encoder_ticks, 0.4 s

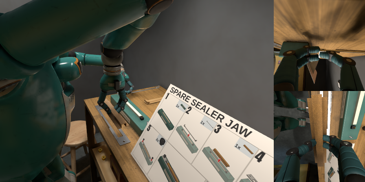R joints 120 46 -105 129 102 -58 88, 290 -60 147, 0 0 -100, 98 18 0, 13, tips 0 -15 145, 12 14 145, -12 14 145. L joints 27 60 -22 85 -70 72 14, 446 283 31, 9 -74 -66, 99 14 -2, 0, tips 0 8 129, 12 -7 130, -12 -7 130. Torso joints 487. Base. Camera 182 -606 486, 31 85 -42, 94 -32 5
3418,2575,857,3521,3209,1384,3052,13,0,-15,145,12,14,145,-12,14,145,2358,2731,1794,3013,1251,2869,2203,0,0,8,129,12,-7,130,-12,-7,130,487,0,0,2048

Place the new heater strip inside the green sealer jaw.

3418,2575,857,3521,3210,1384,3052,0,0,20,121,12,-11,133,-12,-11,133,2358,2727,1791,3009,1248,2867,2200,0,0,1,125,12,1,126,-12,3,124,487,0,0,2048
